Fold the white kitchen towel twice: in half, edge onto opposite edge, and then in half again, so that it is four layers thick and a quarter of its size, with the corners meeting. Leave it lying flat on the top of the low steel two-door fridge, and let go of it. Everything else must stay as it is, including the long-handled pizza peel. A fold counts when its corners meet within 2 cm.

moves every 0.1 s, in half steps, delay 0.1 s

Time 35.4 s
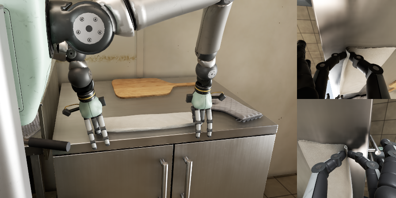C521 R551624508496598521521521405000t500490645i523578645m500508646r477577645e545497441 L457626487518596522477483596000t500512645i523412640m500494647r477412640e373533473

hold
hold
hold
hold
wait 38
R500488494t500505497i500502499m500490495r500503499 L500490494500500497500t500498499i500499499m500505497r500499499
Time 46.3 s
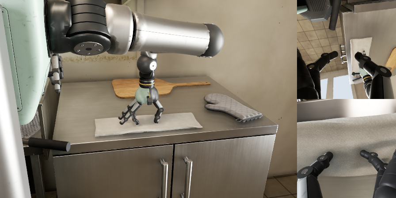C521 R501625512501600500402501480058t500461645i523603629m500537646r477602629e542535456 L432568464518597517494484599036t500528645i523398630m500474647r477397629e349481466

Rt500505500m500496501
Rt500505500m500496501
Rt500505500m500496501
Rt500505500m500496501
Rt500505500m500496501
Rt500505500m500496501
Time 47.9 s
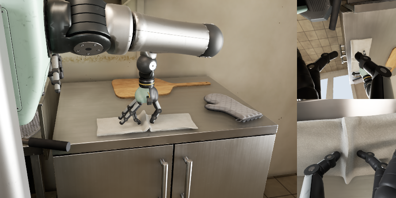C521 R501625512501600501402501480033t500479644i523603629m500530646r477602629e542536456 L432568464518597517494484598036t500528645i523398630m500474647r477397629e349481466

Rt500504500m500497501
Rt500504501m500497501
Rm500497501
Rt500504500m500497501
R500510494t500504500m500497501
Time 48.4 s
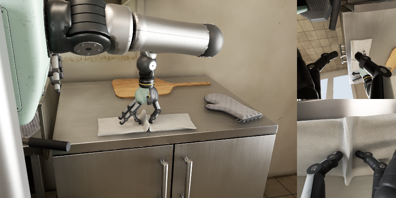C521 R501625512502600501402502480024t500484645i523603629m500526645r477602629e542536456 L432568464518597517494484598036t500528645i523398630m500474647r477397629e349481466

Rt500504500m500497501
Rt500504500m500497501
hold
Rt500503501m500498501
Rt500503501m500498501
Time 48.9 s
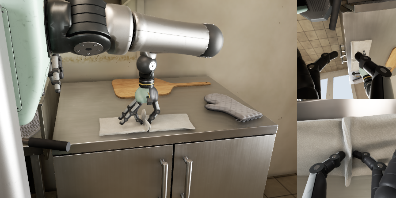C521 R501625512502600501402502480014t500489644i523603629m500521645r477602629e542536456 L432568464518597517494484598036t500528645i523398630m500474647r477397629e349481466

hold
Rt500503501m500498502
Rt500503501
Rt500503501m500498501
Rt500503501m500497501
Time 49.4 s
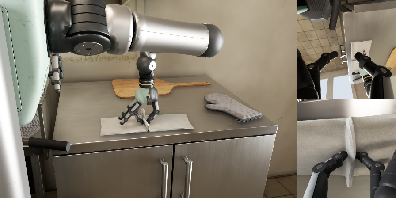C521 R501625512502600501402502480004t500495644i523603629m500517646r477602629e542536456 L432568464518597517494484598036t500528645i523398630m500474647r477397629e349481466

Rt500503501m500497501
Rt500498501
R498510496t500502499m500497499
R498498496t500506497i500497502m500492497r500496503
R498480496501500499500t500509496i500494505m500487495r500494505
R488462495504500498500i500494505r500494505
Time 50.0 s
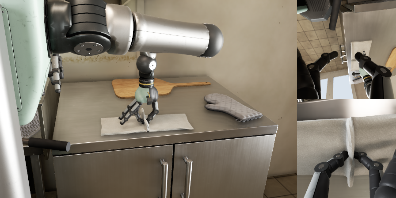C521 R501624512502600501402502480001t500496645i523600632m500515646r477599632e542535455 L432568465518597517494484599036t500528645i523398630m500474647r477397629e349481466

R477450493506500497500i500494505m500488496r500494505e503474503
R471446493507500498500i500494505r500494505e500462508
R470448494507500498500i500493505r500493505e498456514
R463454493506500497500i500493505r500493504e495460517
R457454494506500497500r500495503e488460522 Le500500500
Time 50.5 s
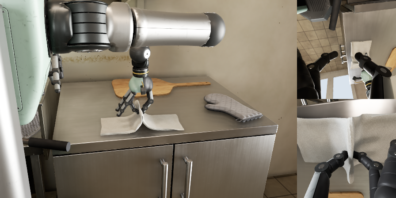C521 R494611511504600507402506480001t500496645i523591639m500515646r477589639e542526457 L432568464518597517494484599036t500528645i523398630m500474647r477397629e349481466

R453452492507500498500i500495503r500494503e486456525 Le500500500
R444446490507500498500i500497502r500493504e479448529
R436440487506500497500e472444540
R432434489i500498501r500495503e461438546
R427432491i500499500e457430545
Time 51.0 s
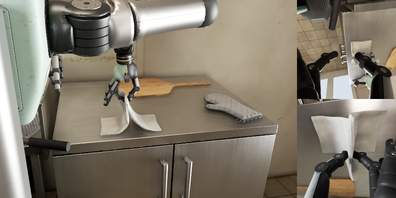C521 R479597508506599512402509480001t500496645i523586642m500515646r477581644e535512466 L432568465518597517494484598036t500528645i523398630m500474647r477397629e349480466

R432428492500500500500e454426536
R439422490i500498501e453420525
R457430491i500496502e465428509
R476442494e479444497
R490466496e491470495
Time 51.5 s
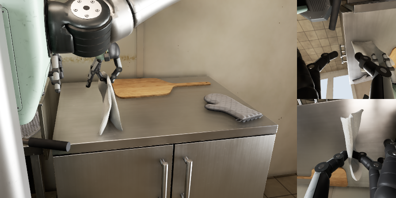C521 R465579507507599512402509480001t500496645i523582644m500515646r477580645e526492471 L432568465518597517494484599036t500528645i523398630m500474647r477397629e349480466

Ri500498501
Ri500498501
Rr500500499
hold
Ri500499500
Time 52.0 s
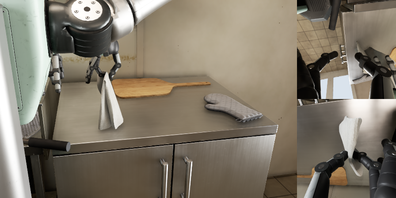C521 R465577507506599512402508480001t500496645i523580645m500515646r477579645e525491471 L432568465518597517494484599036t500528645i523398630m500474647r477397629e349480466

Rr500499501
Ri500499500
Ri500499500r500498501
hold
hold
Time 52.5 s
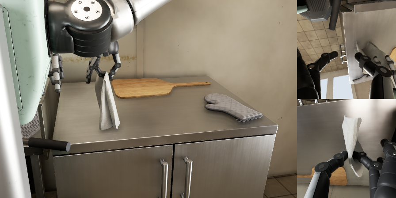C521 R465577507506599512402508480001t500496645i523578645m500515646r477577645e525491471 L432568465518597517494484599036t500528645i523398630m500474647r477397629e349480466

hold
hold
hold
hold
hold
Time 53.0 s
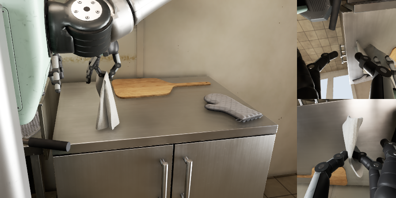C521 R465577507506599512402509480001t500496645i523578645m500515646r477577645e525491471 L432568465518597517494484599036t500528645i523398630m500474647r477397629e349480466

hold
hold
hold
hold
hold
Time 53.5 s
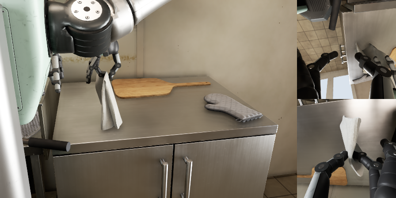C521 R465577507506599512402508480001t500496645i523578645m500515646r477577645e525491471 L432568465518597517494484599036t500528645i523398630m500474647r477397629e349480466

hold
hold
hold
hold
hold
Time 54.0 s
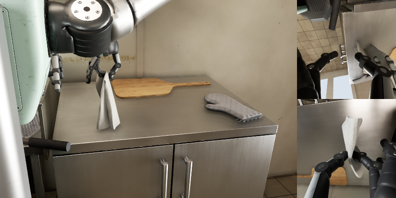C521 R465577507506599512402508480001t500496645i523578645m500515646r477577645e525491471 L432568465518597517494484599036t500528645i523398630m500474647r477397629e349480466

hold
hold
hold
hold
hold
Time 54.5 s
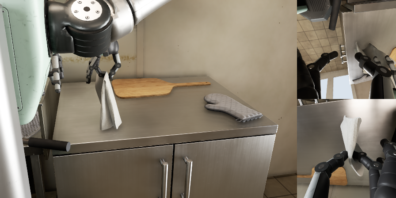C521 R465577507506599512402508480001t500496645i523578645m500515646r477577645e525491471 L432568465518597517494484599036t500528645i523398630m500474647r477397629e349480466

hold
hold
hold
hold
hold
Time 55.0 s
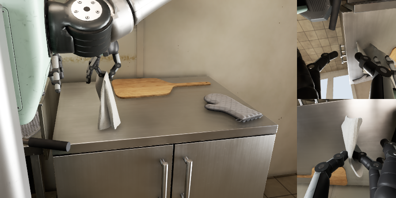C521 R465577507506599512402508480001t500496645i523578645m500515646r477577645e525491471 L432568465518597517494484599036t500528645i523398630m500474647r477397629e349480466

hold
hold
hold
hold
hold
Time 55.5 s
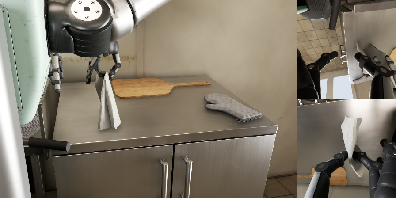C521 R465577507506599512402508480001t500496645i523578645m500515646r477577645e525491471 L432568465518597517494484599036t500528645i523398630m500474647r477397629e349480466

hold
hold
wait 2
R511508499e505500494
R527520503e513502485
R546530506e529520477
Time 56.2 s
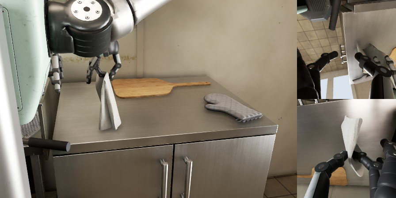C521 R467579507506599512402509480001t500496645i523578645m500515646r477577645e527491469 L432568465518597517494484599036t500528645i523398630m500474647r477397629e349480466

R561536510e538536473
R571536511
R574530513500500500500
R574524513499500501500
R576520512
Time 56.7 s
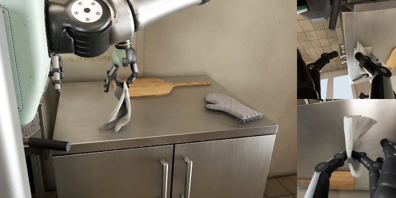C521 R485588511505599511402508480001t500496645i523578645m500515646r477577645e538503459 L432568465518597517494484599036t500528645i523398630m500474647r477397629e349480466

R576520512499500501500
R576522515499500504500
R574526513499500504500
R573530512497500503500
R570538512495500506500
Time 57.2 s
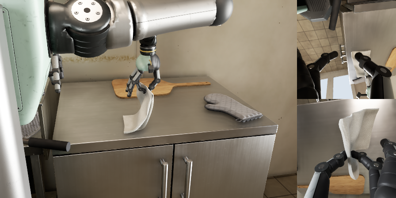C521 R506595515501600509402503480001t500496645i523578645m500515646r477577645e545515449 L432568465518597517494484599036t500528645i523398630m500474647r477397629e349480466

R566546511493500510500
R563552511492500515500e503522500
R560554511489500517500e496514513
R559556510488500519500e490504526
R557554511491500519500e485504535
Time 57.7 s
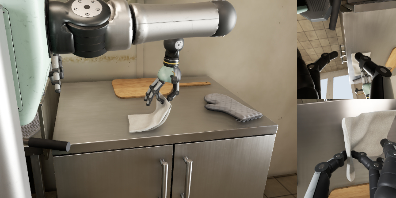C521 R523609519488599500403488480001t500496645i523578645m500515646r477577645e545519450 L432568465518597517494484598036t500528645i523398630m500474647r477397629e349480466

R560552511494500516500e483510539
R559546510496500513500
R546532506499500507500
R531518504500500503500
R516508501
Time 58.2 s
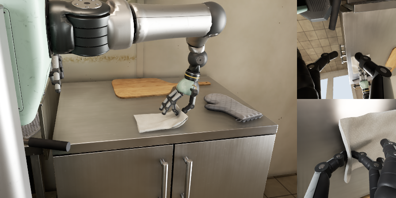C521 R538622522476597495405475481001t500496645i523578645m500515646r477577645e541521459 L432568465518597517494484599036t500528645i523398630m500474647r477397629e349480466

hold
hold
hold
hold
R504502498499500504500
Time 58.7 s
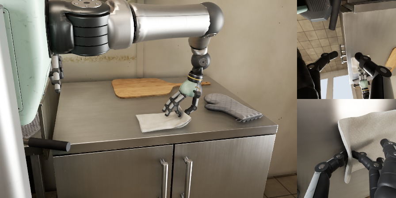C521 R539622522476597495405475481001t500496645i523578645m500515646r477577645e541521459 L432568465518597517494484598036t500528645i523398630m500474647r477397629e349480466

R511506499499500510500
R516506501498500511500
R517504502498500511500e475520539
R510500501499500507500e482518529
R503500497
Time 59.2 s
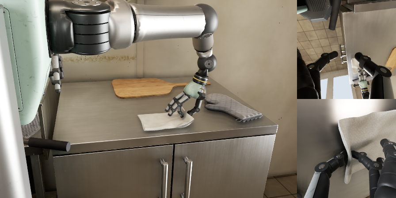C521 R543624523467594493408467481001t500496645i523578645m500515646r477577645e537524465 L432568465518597517494484598036t500528645i523398630m500474647r477397629e349480466

hold
hold
hold
hold
R501494499t500505497i500502499m500490496r500503499
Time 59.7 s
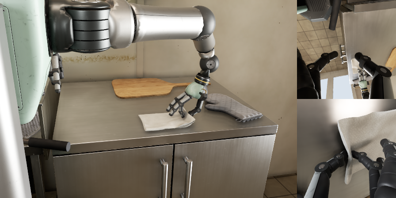C521 R543624523467594493408466481001t500496645i523578645m500515646r477577645e537524466 L432568465518597517494484599036t500528645i523398630m500474647r477397629e349480466

R504492498t500492500i500511495m500500499r500512494
R504490498t500477500i500518490m500511500r500517490
R506490497t500473500i500517489m500515501r500516490
R507490498i500515489m500514501r500513491
R507488498t500487500r500510492
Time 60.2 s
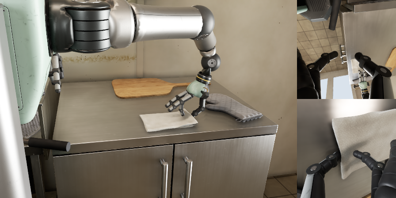C521 R545623524467594493408466481035t500474645i523597634m500527646r477596634e536524467 L432568465518597517494484599036t500528645i523398630m500474647r477397629e349480466

R506486500500500497500
R504484498501500493500
R503476497504500487500r500504496
R501464496505500483500r500503498
R496448496505500480500
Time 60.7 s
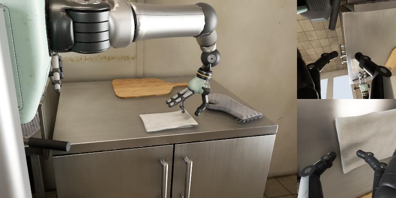C521 R547617524475597495405475481044t500468645i523603629m500530646r477600632e539521462 L432568465518597517494484599036t500528645i523398630m500474647r477397629e349480466

R487438496506500478500r500503497
R463436502509498481500r500502498
R440442510513498485500
R417462517515498489500
R406484520514500494500
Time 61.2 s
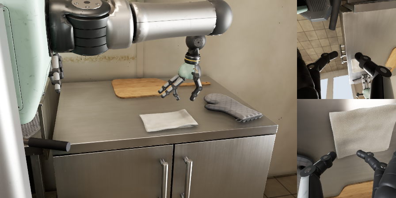C521 R536603526491599505403492478044t500468645i523603629m500530646r477602629e545519451 L432568464518597517494484599036t500528645i523398630m500474647r477397629e349480466

R400496520514500497500
R400500520514500497500
R400502520513500498500
R399504519511500499500e480486533
R400508517510500498500
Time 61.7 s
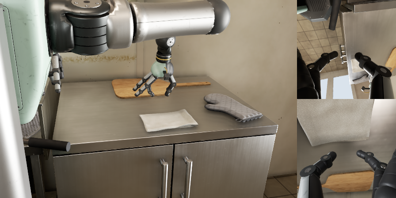C521 R509604533495598517402498478044t500468645i523603629m500530646r477603629e542518456 L432568465518597517494484599036t500528645i523398630m500474647r477397629e349480466

R403506520508500500500
R403512520507500501500
R405514519507500501500
R421512515507500501500
R444508511
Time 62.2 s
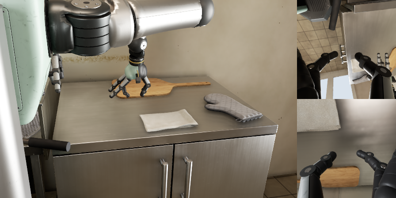C521 R484607539495597524402501479044t500468645i523603629m500530646r477603629e534515469 L432568465518597517494484599036t500528645i523398630m500474647r477397629e349480466

R472502501
R491498498
R500498497501500501500
hold
R500498494
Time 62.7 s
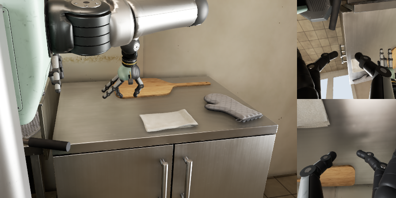C521 R481608540495597524402500479044t500468645i523603629m500530646r477603629e532515471 L432568464518597517494484598036t500528645i523398630m500474647r477397629e349480466

R500498476500500497500
R505498453500500494500e511494485
R509498430498500490500
R513498417498500487500
R514502413498502487500
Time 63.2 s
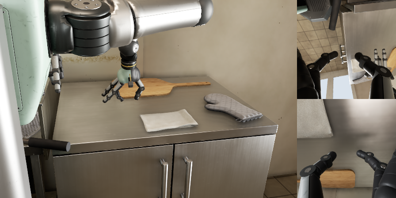C521 R483608526501597524403506479044t500468645i523603629m500530646r477603629e536515466 L432568465518597517494484599036t500528645i523398630m500474647r477397629e349480466

R516504411498502487500
R516508411498502487500
R517514413497502489500
R517518416497500489500
R517522418499500489500
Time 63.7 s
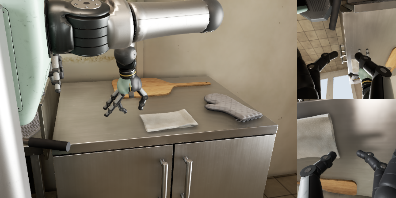C521 R488612503512597522403516480044t500468645i523603629m500530646r477603629e541519458 L432568465518597517494484599036t500528645i523398630m500474647r477397629e349480466

R514520434498502490500
R511514453498502493500e500500497
R504508474
hold
hold
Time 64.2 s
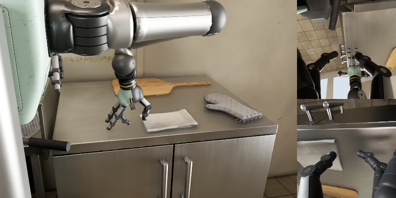C521 R491616493517596521404521481044t500468645i523603629m500530646r477603629e542520457 L432568465518597517494484599036t500528645i523398630m500474647r477397629e349480466

hold
R504500498495500506500
R507502498489500512500
R510506498485500516500
R513510498485500519500
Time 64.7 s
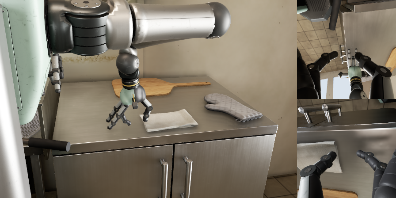C521 R492617493510599514403512479044t500468645i523603629m500530646r477603629e545522451 L432568465518597517494484599036t500528645i523398630m500474647r477397629e349480466

R513514501484500521500
R511516499483498519500
R508518500482498516500
R507520498486500512500
R504520498493500507500
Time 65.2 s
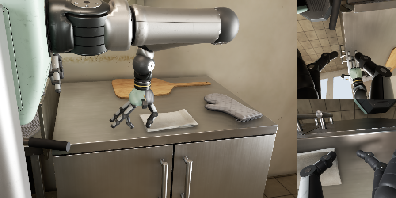C521 R495622493493600499403493478044t500468645i523603629m500530646r477603629e547524445 L432568465518597517494484599036t500528645i523398630m500474647r477397629e349480466

R500520497
R498516496
R500512497
R497510497
R491508498
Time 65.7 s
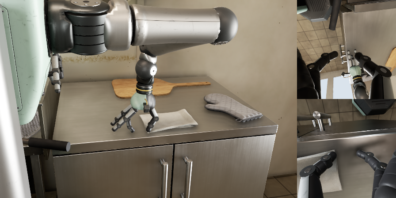C521 R495625493493600499403493478043t500469644i523603629m500530646r477603629e547524446 L432568464518597517494484598036t500528645i523398630m500474647r477397629e349480466

R489508501
R487508502
R487508502
R489508503
R490508505
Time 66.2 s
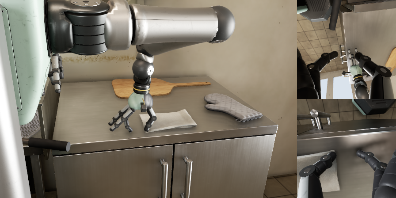C521 R493625494494600499403494478044t500469644i523603629m500530646r477603629e546523449 L432568464518597517494484598036t500528645i523398630m500474647r477397629e349480466

R493506505t500499501
R494506503t500499502
hold
hold
hold
R500488500499508501500t500496501m500502500
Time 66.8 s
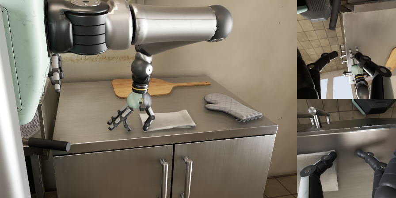C521 R492625495493600499403493478043t500469645i523603629m500530646r477603629e545523451 L432568464518597517494484598036t500528645i523398630m500474647r477397629e349480466

R499470504499516501500t500492501m500505500
R501470511499524501500t500490500m500508500
R502480513499530499500t500489499m500511500
R502486513497534497500t500489499m500512500
R501490514497534497500t500489499m500512500
